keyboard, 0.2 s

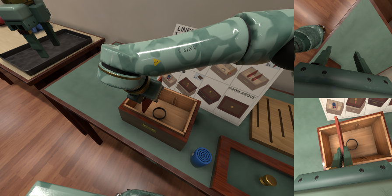R 8 312 273, 25 86 43, 87 -1 -49, 6. L -317 200 377, 0 100 0, 0 0 100, 66. Base. Camera 471, 0 77 64, 100 0 0

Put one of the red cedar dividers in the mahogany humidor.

R> f13 x6
